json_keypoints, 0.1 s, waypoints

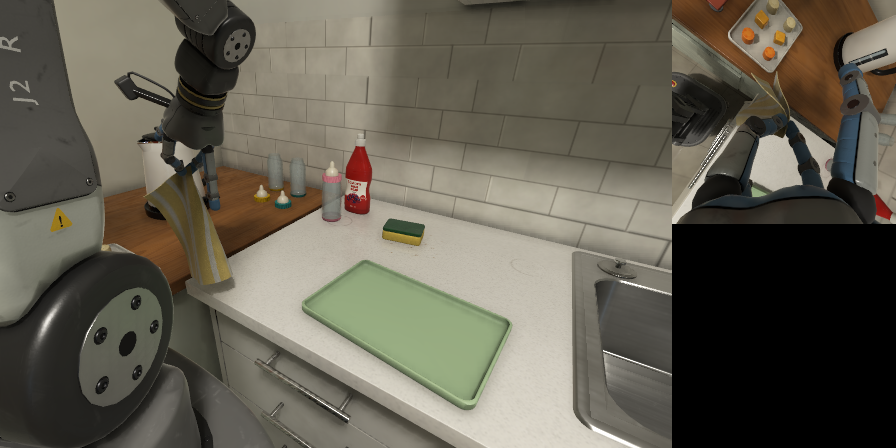R 287 257 234, 5 56 -82, 100 -8 0, 0, tips 0 -4 123, 75 0 122, 0 7 125, -83 0 119. Camera -10 -222 384, 76 49 -43, 55 -84 2
{"arm": {"points": [281.9, 189.5, 333.3, 277.5, 257.9, 234.3, 297.4, 256.4, 234.4], "thumb": [0.0, -4.4, 123.2], "index": [75.5, 0.0, 121.9], "middle": [0.0, 7.2, 124.7], "ring": [-82.9, 0.0, 118.9]}}

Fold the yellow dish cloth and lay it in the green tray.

{"arm": {"points": [341.1, 185.8, 301.2, 336.6, 254.2, 202.2, 356.6, 252.7, 202.3], "thumb": [0.0, 13.7, 110.5], "index": [75.4, 0.0, 122.0], "middle": [0.0, -20.6, 104.1], "ring": [-85.4, 0.0, 116.8]}}
